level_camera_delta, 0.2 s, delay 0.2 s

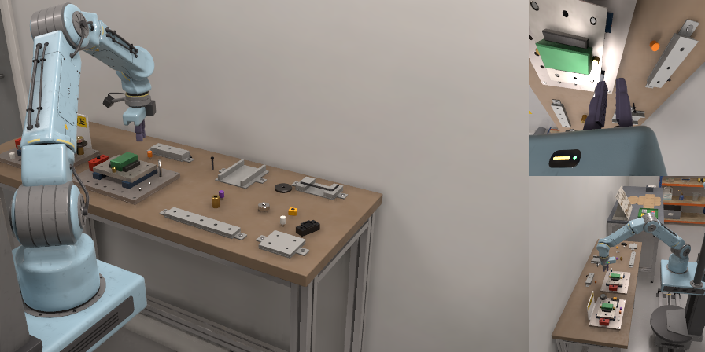R -339 635 1583, 0 100 0, 11 0 99, 14. Base. Camera 743, 0 43 90, 100 0 0

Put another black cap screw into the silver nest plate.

R543503499500429500500
